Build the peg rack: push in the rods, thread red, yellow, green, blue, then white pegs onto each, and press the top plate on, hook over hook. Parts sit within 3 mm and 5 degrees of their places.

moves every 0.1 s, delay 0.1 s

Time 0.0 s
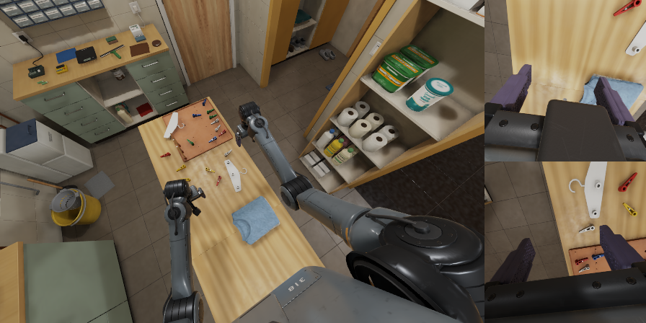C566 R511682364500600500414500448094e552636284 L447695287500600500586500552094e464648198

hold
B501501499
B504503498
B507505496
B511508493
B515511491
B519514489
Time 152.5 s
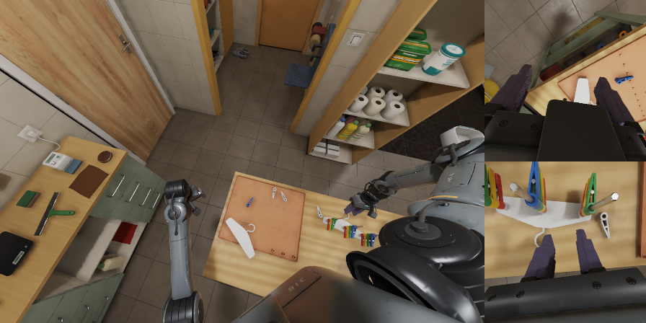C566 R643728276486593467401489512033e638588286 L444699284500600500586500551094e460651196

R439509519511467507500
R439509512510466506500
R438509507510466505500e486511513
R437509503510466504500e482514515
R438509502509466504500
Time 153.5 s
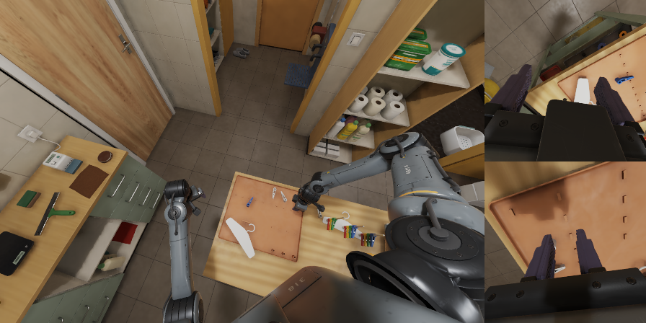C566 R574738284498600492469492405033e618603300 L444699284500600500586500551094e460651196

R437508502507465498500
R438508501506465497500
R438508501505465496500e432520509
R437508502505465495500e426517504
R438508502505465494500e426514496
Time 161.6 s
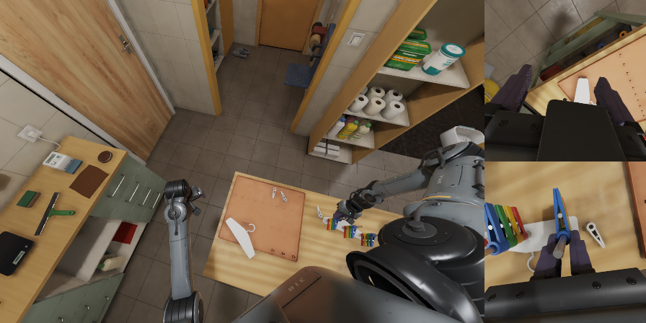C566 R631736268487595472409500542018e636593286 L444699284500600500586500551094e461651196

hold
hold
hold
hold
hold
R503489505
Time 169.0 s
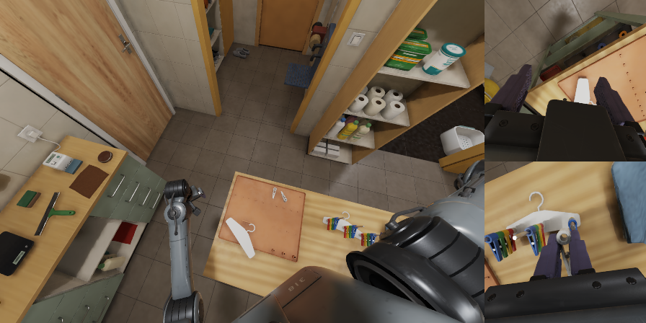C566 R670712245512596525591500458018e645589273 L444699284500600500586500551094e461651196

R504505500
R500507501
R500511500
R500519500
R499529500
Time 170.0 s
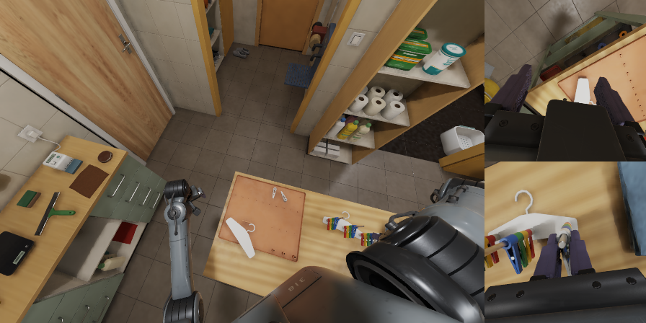C566 R673729245512596526591500459018e643603267 L444698284500600500586500551094e461651196

R500500500
R500500500500500500515
hold
hold
hold
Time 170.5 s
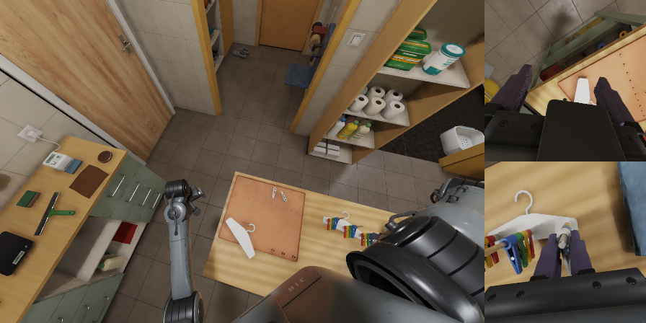C566 R673729245512596526591500459018e643603267 L444699284500600500586500551094e461651196

hold
hold
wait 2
R498489495
R493479489500501500500
R480480484499507502500
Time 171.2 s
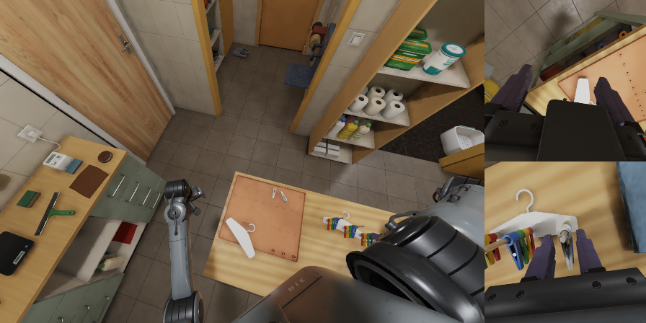C566 R672727244512596526591500459033e643602267 L444698284500600500586500551094e461651196

R463488483498514504500
R450500495497522505500
R444509507496528506500
R442513514496531506500
R442513514495531505500
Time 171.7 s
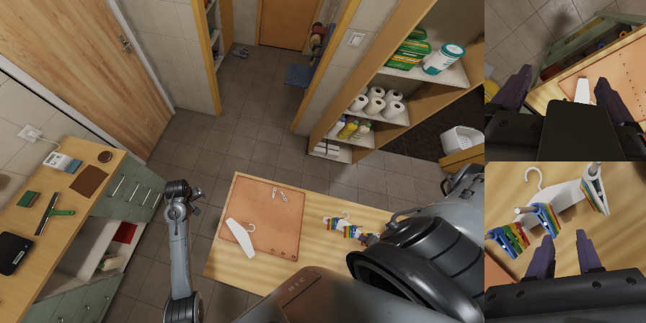C566 R648724241512598516569503428033e644594273 L444699284500600500586500551094e461651196

R442513513495531504500
R443513514495532502500
R443513514495532501500e489511513
R443512517495532501500
R447513524495532499500
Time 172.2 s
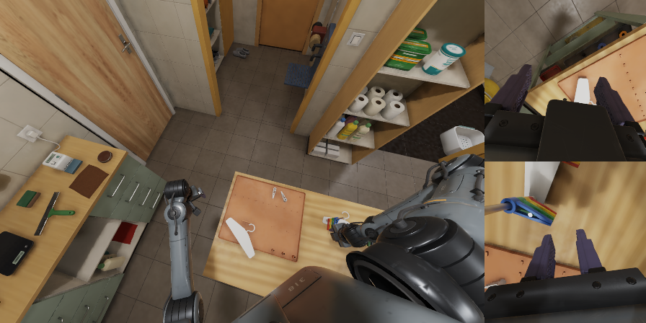C566 R619730248512599502521499402033e640596279 L444699284500600500586500551094e461651196

R452513531494533498500
R458513539495533497500
R464513544495532496500
R466512546495532495500
R465512547495532494500
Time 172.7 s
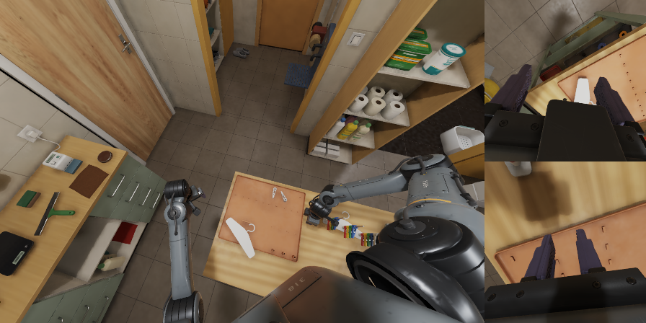C566 R592738269512598484455491411033e630607285 L444698284500600500586500551094e461651196

R465512547495531493500
R466512546495531492500e458527515
R467512545495530491500
R468511543496527490500
R475508533497521492500
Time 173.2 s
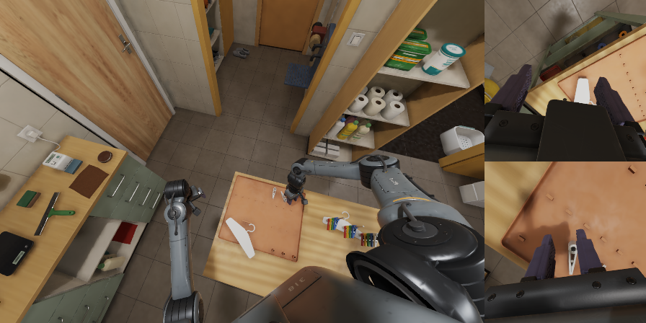C566 R573745295511594468412495452033e610622292 L444699284500600500586500551094e461651196

R484505523498515494500
R494503512499508497500
hold
hold
hold
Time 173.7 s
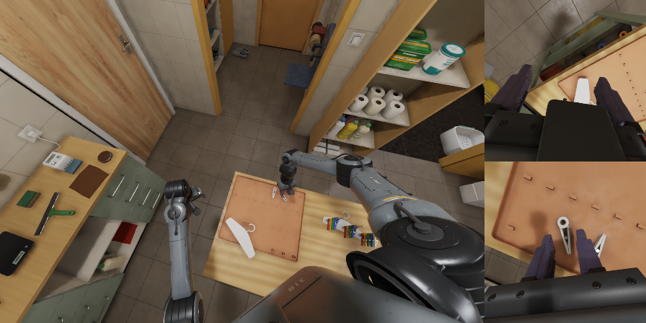C566 R567747303511592463405500470033e594627295 L444699284500600500586500551094e461651196

hold
R501510496
R503519493
R502521491500499500500
R502518493
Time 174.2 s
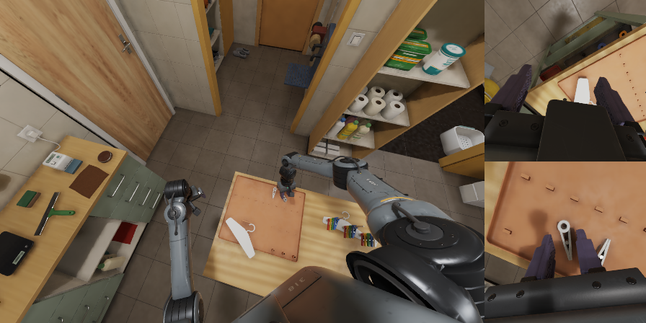C566 R568751301511592463405500470033e592629294 L444699284500600500586500551094e461651196

R502515494
R502512495
R501507498
hold
hold
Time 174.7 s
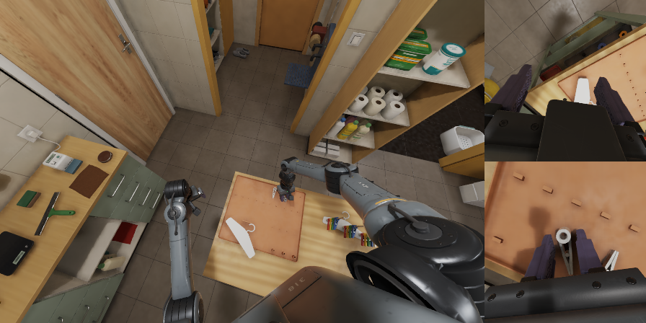C566 R568758298512592463405500469033e587633291 L444699284500600500586500551094e461651196

hold
R500500500500500500476
hold
hold
hold
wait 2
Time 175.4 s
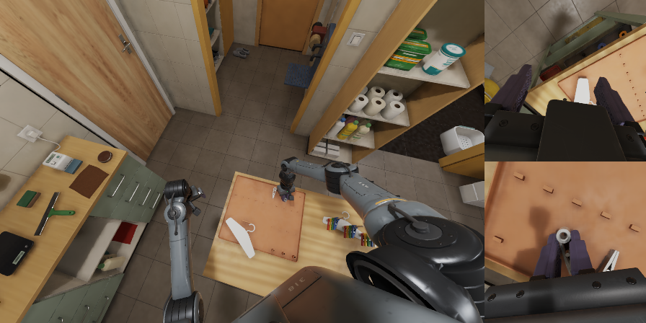C566 R569758298512592463405500469018e587633291 L444699284500600500586500551094e461651196

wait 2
R502487498500498500500
R506475495501494502500
R521474487503483506500
R532478475504472510500e559469498
R537479469504467511500
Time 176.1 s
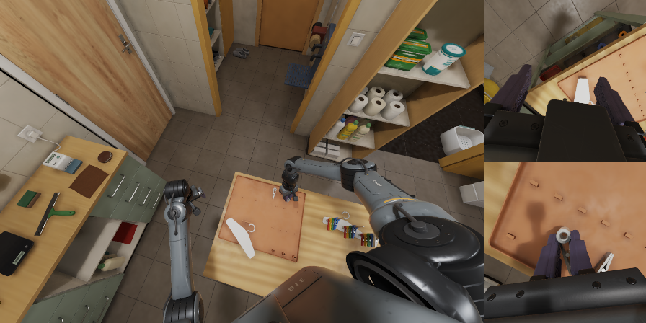C566 R572750296513594467410497457018e601627292 L444698285500600500586500551094e461652196

R537478470504465510500
R537479470505464508500
R537479469505464507500
R537479470505464506500
R537479471505464505500
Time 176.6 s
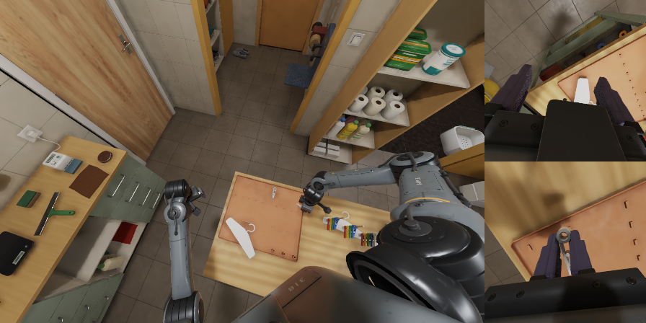C566 R593738279513598485458491410018e627607288 L444699284500600500586500551094e461651196

R537479471505463503500
R537479471505463502500
R537479471505463501500
R538478472505463499500
R541478477505463498500
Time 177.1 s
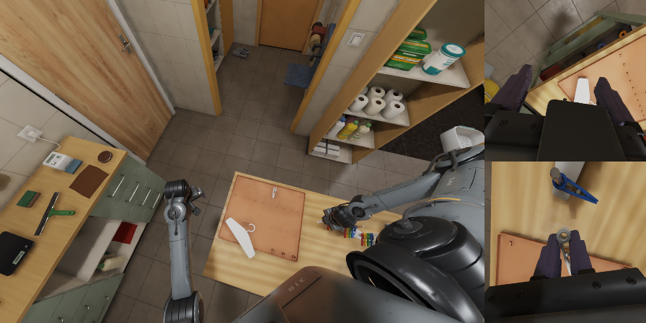C566 R614726263512599502526499404018e640590282 L444699284500600500586500551094e461651196

R544479483506463497500
R548479491506464495500
R549480496506466494500
R541484501504473495500
R528490502503481496500
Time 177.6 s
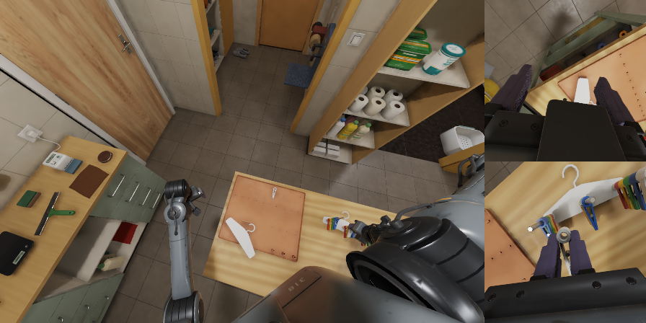C566 R639714254512597520581502442018e644581278 L444699284500600500586500551094e461651196

R514495501502490498500
hold
hold
hold
hold
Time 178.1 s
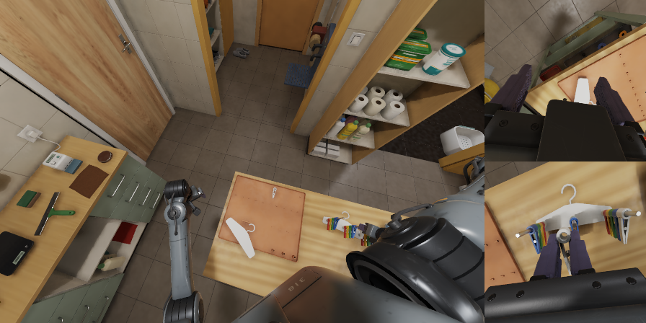C566 R646711255512596525590500457018e645580278 L444699284500600500586500551094e461651196

R508502500
R516504500
R512505500
R504505500
R500507500501501499500
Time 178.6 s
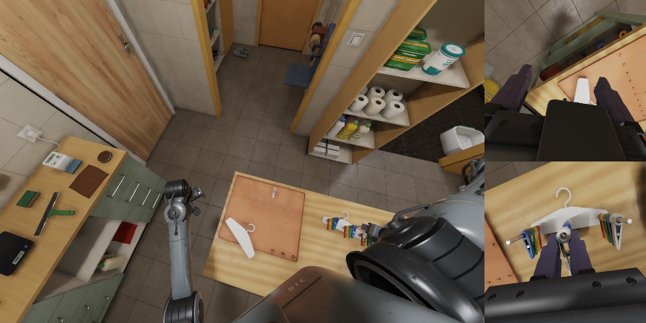C566 R651713255511596525590500457018e645581277 L444699284500600500586500551094e461651196

R500511500
R499519500500500500500
R500526500
R500529500
R500526500e493524498
